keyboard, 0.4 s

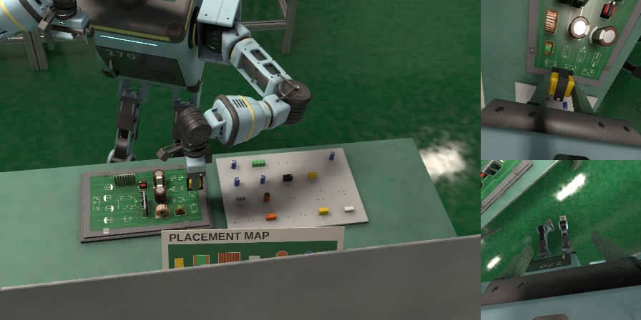R -409 1118 1333, 0 100 0, -98 0 19, 110. L -52 1299 1029, 0 100 0, -16 0 99, 39. Base. Camera 2267, 4 76 65, 100 -6 0

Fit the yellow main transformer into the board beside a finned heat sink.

L> a115 f1 s11 x39
